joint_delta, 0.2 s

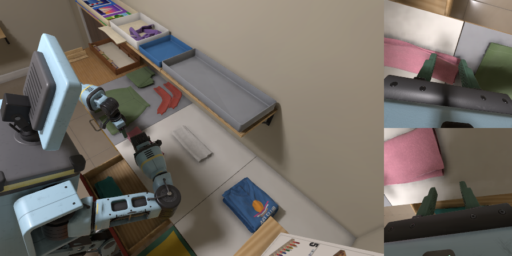R joints 97 26 -86 109 69 -84 -98, 445 -46 834, 7 13 -99, 1 -99 -13, 48. L joints 101 51 -90 119 74 -76 -112, 443 195 834, 8 -13 -99, 0 99 -13, 47. Torso joints 409. Base. Camera 201 -669 1831, 44 49 -75, 77 -64 3

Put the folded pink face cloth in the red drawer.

R515466483434476531481500 L508499490451485530463500 B500500500
